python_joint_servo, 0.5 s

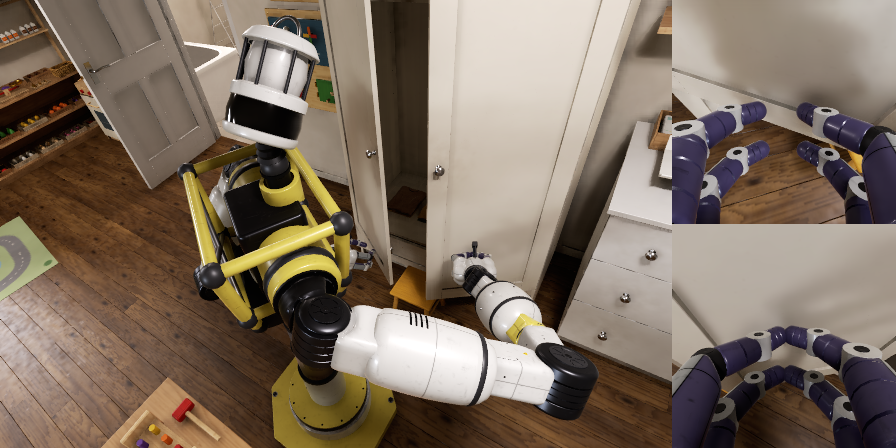R joints 73 35 -110 103 20 -21 146, 714 6 583, 43 66 -62, 85 -53 2, 0, tips 29 -8 234, 29 12 234, -29 10 233, -29 -10 234. L joints -38 -3 4 113 -22 -24 117, 436 447 367, 77 22 -60, 28 -96 0, 38, tips 29 28 234, 29 -35 235, -29 -33 235, -29 31 235. Torso joints 531. Camera -26 -825 1881, 19 70 -68, 91 -39 -15
right.servo_j([1.268, 0.603, -1.927, 1.796, 0.350, -0.365, 2.541])
right.gripper.move(0.000)
right.move_thumb(0.029, -0.008, 0.234)
right.move_index(0.029, 0.012, 0.234)
right.move_middle(-0.029, 0.010, 0.233)
right.move_ring(-0.029, -0.010, 0.234)
left.servo_j([-0.664, -0.053, 0.072, 1.980, -0.383, -0.422, 2.046])
left.gripper.move(0.038)
left.move_thumb(0.029, 0.028, 0.234)
left.move_index(0.029, -0.035, 0.235)
left.move_middle(-0.029, -0.033, 0.235)
left.move_ring(-0.029, 0.031, 0.235)
torso.move(0.531)

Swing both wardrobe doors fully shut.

right.servo_j([1.299, 0.434, -1.938, 1.667, 0.410, -0.392, 2.558])
right.move_thumb(0.029, 0.021, 0.218)
right.move_index(0.029, -0.031, 0.210)
right.move_middle(-0.029, -0.031, 0.210)
right.move_ring(-0.029, 0.030, 0.210)
left.servo_j([-0.494, -0.004, 0.033, 1.921, -0.336, -0.565, 2.028])
left.gripper.move(0.021)
left.move_thumb(0.029, 0.020, 0.234)
left.move_index(0.029, -0.026, 0.235)
left.move_middle(-0.029, -0.021, 0.234)
left.move_ring(-0.029, 0.020, 0.234)
